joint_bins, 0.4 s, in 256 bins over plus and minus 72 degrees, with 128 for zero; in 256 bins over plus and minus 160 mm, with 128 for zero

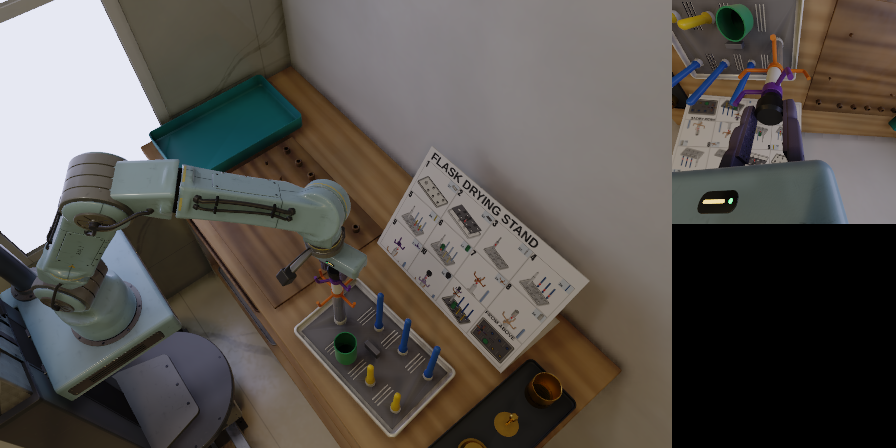R joints 48 28 14 84 -29 80 -76, 479 -335 267, 1 1 -100, -33 95 1, 30. Torso joints 513. Base. Camera 245 -743 1145, 29 45 -84, 80 -60 -5

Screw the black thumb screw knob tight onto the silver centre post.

114 130 109 124 136 129 201 0 128 128 128 128
